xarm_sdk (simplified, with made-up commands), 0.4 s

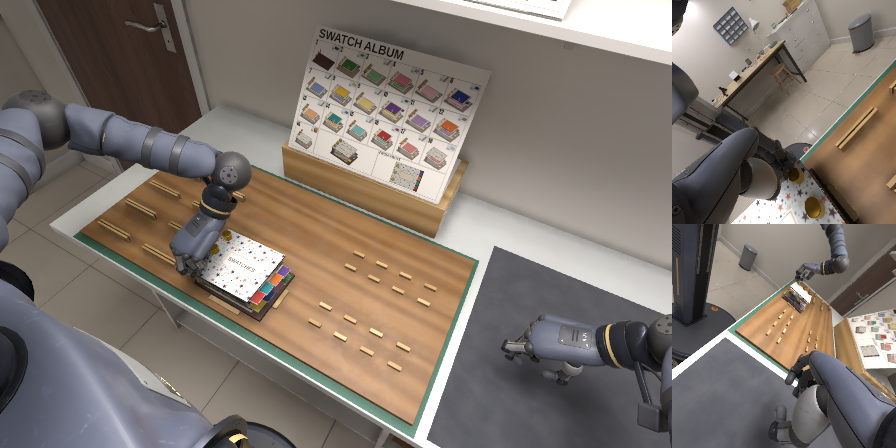R 463 -435 115, 0 0 -100, 0 100 0, 17, tips 17 24 107, 17 69 107, 6 43 74, -10 40 66, -21 39 60. L 355 206 91, -6 1 -100, 97 -22 -6, 0, tips 14 -52 118, 23 -55 125, 4 -55 124, -10 -42 57, -22 -41 52. Base. Camera 92 -241 748, 58 29 -76, 48 -87 3
right.set_servo_cartesian([463.5, -434.7, 114.8, 179.8, 0.0, -179.9])
right.set_gripper_position(153)
right.move_thumb(16.7, 23.9, 106.6)
right.move_index(17.1, 69.1, 107.4)
right.move_middle(6.4, 43.2, 74.0)
right.move_ring(-9.8, 40.2, 66.2)
right.move_little(-21.5, 39.1, 59.5)
left.set_servo_cartesian([355.4, 205.7, 90.9, -176.3, 0.5, 77.2])
left.set_gripper_position(0)
left.move_thumb(13.9, -52.5, 117.7)
left.move_index(23.0, -55.2, 124.6)
left.move_middle(4.0, -54.9, 123.9)
left.move_ring(-10.0, -41.9, 57.4)
left.move_little(-21.8, -40.6, 52.2)
base.move(0.0, 0.0, 0.0)

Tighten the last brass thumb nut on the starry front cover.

right.set_servo_cartesian([465.0, -433.6, 114.6, 179.8, -0.1, -179.9])
right.set_gripper_position(154)
right.move_thumb(16.6, 23.3, 106.6)
right.move_middle(6.4, 43.4, 73.5)
right.move_ring(-9.8, 40.2, 65.5)
right.move_little(-21.1, 39.2, 58.8)
left.set_servo_cartesian([361.2, 210.5, 95.2, -177.2, 0.0, 77.7])
left.set_gripper_position(354)
left.move_thumb(16.2, -11.5, 124.5)
left.move_index(23.9, -68.0, 125.7)
left.move_middle(5.9, -68.7, 125.6)
left.move_ring(-10.1, -40.3, 65.6)
left.move_little(-21.4, -39.7, 57.8)
